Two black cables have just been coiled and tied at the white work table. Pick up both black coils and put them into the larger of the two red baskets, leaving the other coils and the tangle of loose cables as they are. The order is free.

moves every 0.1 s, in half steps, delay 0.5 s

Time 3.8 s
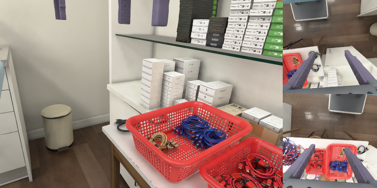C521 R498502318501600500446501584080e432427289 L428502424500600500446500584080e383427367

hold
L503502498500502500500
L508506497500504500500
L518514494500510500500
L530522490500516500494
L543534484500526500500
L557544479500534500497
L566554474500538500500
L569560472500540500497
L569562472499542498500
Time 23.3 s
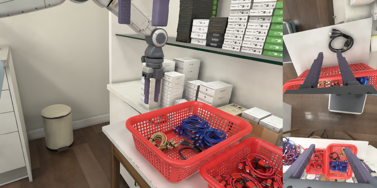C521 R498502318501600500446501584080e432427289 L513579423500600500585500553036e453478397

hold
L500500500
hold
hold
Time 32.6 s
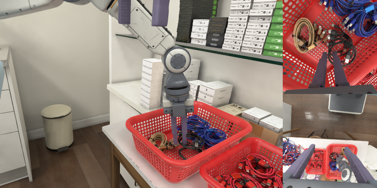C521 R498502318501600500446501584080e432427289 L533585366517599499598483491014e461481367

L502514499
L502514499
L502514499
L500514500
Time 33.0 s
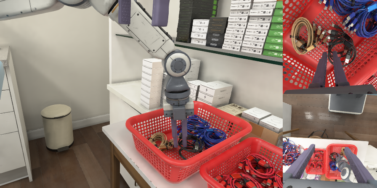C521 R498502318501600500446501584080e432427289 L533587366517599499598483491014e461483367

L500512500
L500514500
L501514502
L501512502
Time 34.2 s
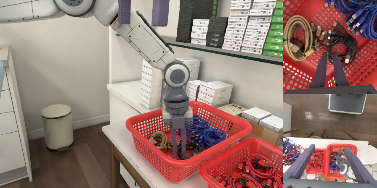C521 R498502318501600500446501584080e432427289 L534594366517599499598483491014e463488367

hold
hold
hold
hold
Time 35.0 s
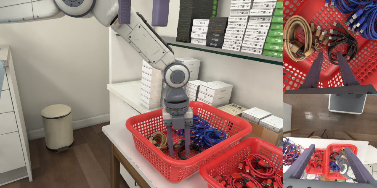C521 R498502318501600500446501584080e432427289 L534594366517599499598483491036e463489367

L490452500
L486432501
L478418501500500500512
L474410505
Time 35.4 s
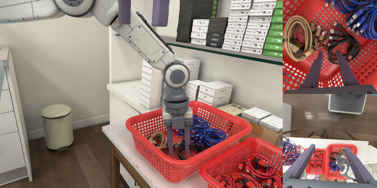C521 R498502318501600500446501584080e432427289 L533594366517599499598483491036e463488367

L469410506500500500517
L466412508
L462412509500502500511
L456412511
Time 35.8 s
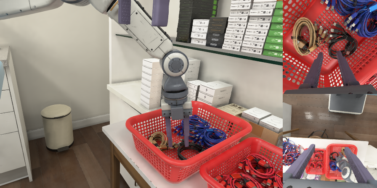C521 R498502318501600500446501584080e432427289 L531585367517598499598483491036e461482367

L454412513500500500510
L451416515
L451420515
L454432515
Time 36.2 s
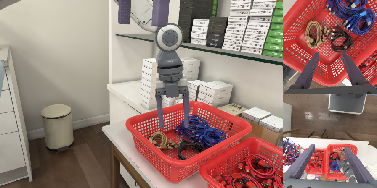C521 R498502318501600500446501584080e432427289 L526570368518598499598482491069e454468368

L460446513
L470464510
L479476506
L490488503
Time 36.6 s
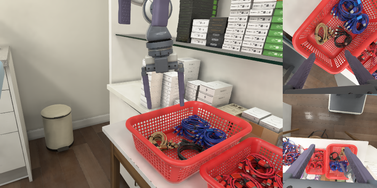C521 R498502318501600500446501584080e432427289 L518555370518598499598481490080e445455369

hold
hold
L500500500
hold
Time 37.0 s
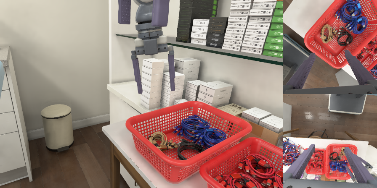C521 R498502318501600500446501584080e432427289 L512546372518598499598482491080e437447370

hold
hold
hold
hold
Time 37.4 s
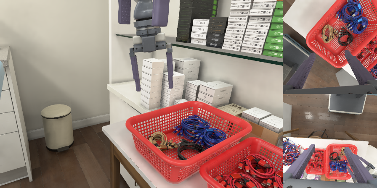C521 R498502318501600500446501584080e432427289 L511545372518598499598482491080e435446370

hold
hold
hold
hold
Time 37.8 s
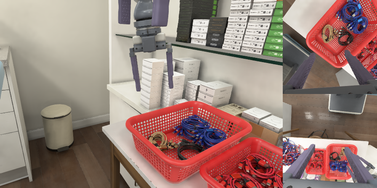C521 R498502318501600500446501584080e432427289 L511545372518598499598482491080e436446370

hold
hold
hold
hold
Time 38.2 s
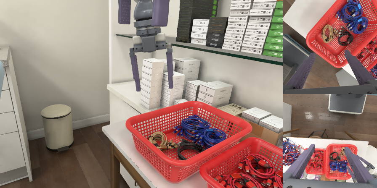C521 R498502318501600500446501584080e432427289 L511545372518598499598482491080e436446370

done
